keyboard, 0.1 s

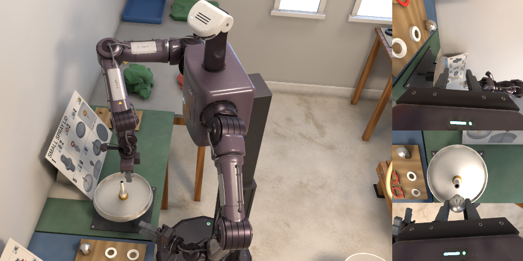R -194 1254 1041, 0 100 0, -3 0 100, 38. L -126 1315 840, -89 0 46, 0 -100 0, 41. Base. Camera 1476, 4 69 72, 100 -5 0

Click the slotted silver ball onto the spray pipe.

R> a6 f1 x10
